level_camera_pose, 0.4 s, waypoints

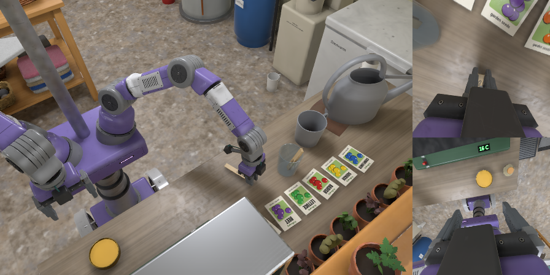R -367 711 347, 0 100 0, -82 0 -57, 94. L 121 998 566, 6 100 -5, -63 0 -78, 17. Camera 1029, -4 79 61, 100 4 0
R408678337500600500418500443094 L530749391506600495437500422017

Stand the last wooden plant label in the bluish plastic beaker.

L537718393531588465425500434000
